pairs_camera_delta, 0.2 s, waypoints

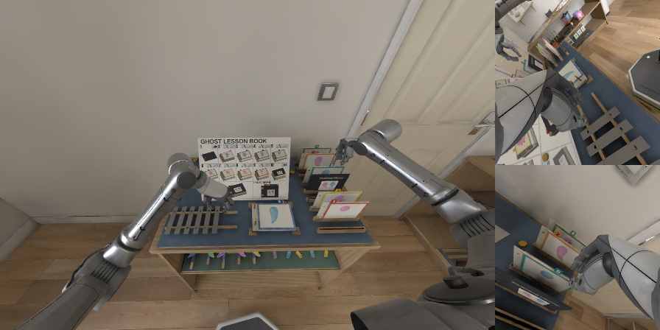R 436 -26 770, 0 75 67, -2 -67 75, 18, tips 16 33 134, 25 68 135, 6 68 135, -11 68 132. L -114 168 651, -7 69 73, -99 -10 1, 29, tips 15 -28 134, 25 -73 136, 7 -73 136, -11 -43 71. Base. Head -12 41. Camera 1470, 0 -75 -67

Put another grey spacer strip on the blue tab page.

R: position x=+0 y=+0 z=+0 grip=+1 thumb thumb_x=+0 thumb_y=+0 thumb_z=+0 index index_x=+0 index_y=+0 index_z=+0 middle middle_x=+0 middle_y=+0 middle_z=+0 | L: position x=-13 y=+6 z=+10 rotation rx=-3.2 ry=-1.4 rz=-4.9 grip=-1 thumb thumb_x=+0 thumb_y=+0 thumb_z=+0 middle middle_x=+0 middle_y=+1 middle_z=+0 ring ring_x=+0 ring_y=+0 ring_z=+0 | base forward=+0 left=+0 turn_left=+0.0
